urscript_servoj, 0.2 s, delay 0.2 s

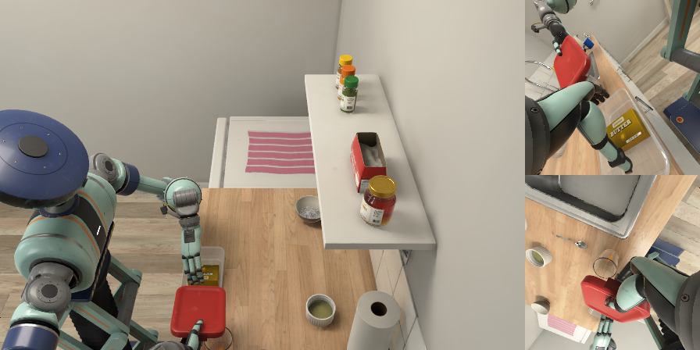R joints 62 87 -58 129 -63 59 -41, 413 -221 207, 23 96 -18, -4 -18 -98, 0, tips 15 37 124, 21 51 125, 5 52 124, -13 50 122. L joints 32 32 -35 139 64 -92 -20, 360 65 90, 19 0 -98, -2 100 0, 96, tips 15 21 118, 21 -116 118, 4 -116 120, -12 -115 117. Torso joints 454. Camera 578 -843 1308, 0 74 -68, 100 0 0
servoj([1.0751, 1.5224, -1.0087, 2.2573, -1.0944, 1.0297, -0.7221]) # right
rq_move(255) # right
set_thumb([0.015, 0.037, 0.124]) # right
set_index([0.021, 0.051, 0.125]) # right
set_middle([0.005, 0.052, 0.124]) # right
set_ring([-0.013, 0.050, 0.122]) # right
servoj([0.5544, 0.5629, -0.6110, 2.4269, 1.1135, -1.6082, -0.3517]) # left
rq_move(0) # left
set_thumb([0.015, 0.021, 0.118]) # left
set_index([0.021, -0.116, 0.118]) # left
set_middle([0.004, -0.116, 0.120]) # left
set_ring([-0.012, -0.115, 0.117]) # left
set_torso([0.454])

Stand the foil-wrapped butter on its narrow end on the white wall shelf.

set_thumb([0.014, 0.050, 0.120]) # right
set_index([0.021, 0.043, 0.122]) # right
set_middle([0.004, 0.050, 0.123]) # right
set_ring([-0.012, 0.047, 0.121]) # right
servoj([0.4684, 0.5941, -0.6417, 2.3571, 1.0554, -1.5043, -0.4715]) # left
set_thumb([0.015, 0.012, 0.123]) # left
set_index([0.021, -0.099, 0.125]) # left
set_middle([0.004, -0.098, 0.125]) # left
set_ring([-0.012, -0.099, 0.122]) # left
